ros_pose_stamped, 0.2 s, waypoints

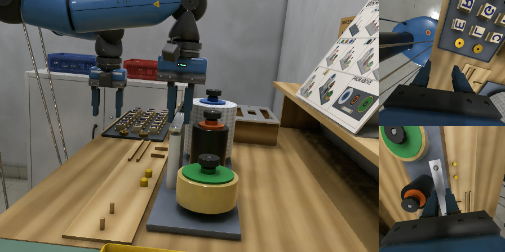R 468 -143 144, 0 0 -100, -100 0 0, 21. L 247 106 83, -1 1 -100, 99 10 -1, 52. Base. Camera 525 -860 303, -5 97 -24, 99 7 8
right_pose: {position: {x: 0.4683, y: -0.1431, z: 0.1437}, orientation: {x: 0.708, y: -0.706, z: 0.001, w: 0.001}}
right_gripper: {position: 0.0211}
left_pose: {position: {x: 0.2468, y: 0.1056, z: 0.0831}, orientation: {x: -0.671, y: -0.742, z: 0.000, w: 0.005}}
left_gripper: {position: 0.0522}
base: {forward: 0.0000, left: 0.0000, turn_left: 0.000}

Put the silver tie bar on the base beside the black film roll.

right_pose: {position: {x: 0.4680, y: -0.1422, z: 0.1394}, orientation: {x: 0.709, y: -0.705, z: 0.001, w: 0.001}}
right_gripper: {position: 0.0000}
left_pose: {position: {x: 0.2466, y: 0.1056, z: 0.0834}, orientation: {x: -0.672, y: -0.741, z: 0.000, w: 0.005}}
base: {forward: -0.0001, left: -0.0001, turn_left: 0.000}
